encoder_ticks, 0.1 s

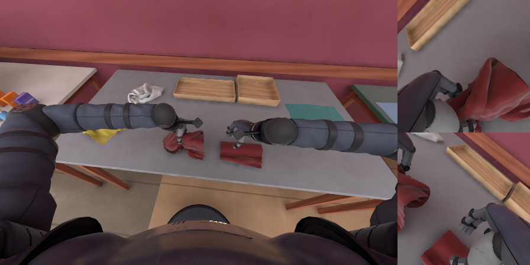R joints 81 62 -98 138 41 -63 80, 417 -142 118, -3 17 -99, 98 20 0, 41, tips 15 19 125, 24 75 125, 7 75 125, -10 40 66, -21 39 60. L joints 78 37 -94 120 52 -79 78, 451 78 81, -21 3 -98, -97 16 21, 18, tips 14 -24 125, 25 -57 126, 7 -59 126, -10 -43 56, -22 -42 51. Torso joints 682. Base. Head 0 54. Camera 123 0 584, 58 0 -81, 0 -100 0
2968,2749,933,3623,2513,1336,2962,41,15,19,125,24,75,125,7,75,125,-10,40,66,-21,39,60,2940,2470,975,3412,2637,1152,2935,18,14,-24,125,25,-57,126,7,-59,126,-10,-43,56,-22,-42,51,682,0,0,2048,2048,2667

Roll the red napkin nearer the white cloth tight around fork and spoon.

2968,2749,933,3623,2513,1337,2962,41,15,19,125,24,75,125,7,75,125,-10,40,66,-21,39,60,2924,2459,967,3380,2603,1174,2928,4,16,-39,121,22,-48,123,6,-52,123,-10,-43,56,-21,-41,51,683,0,0,2048,2047,2667
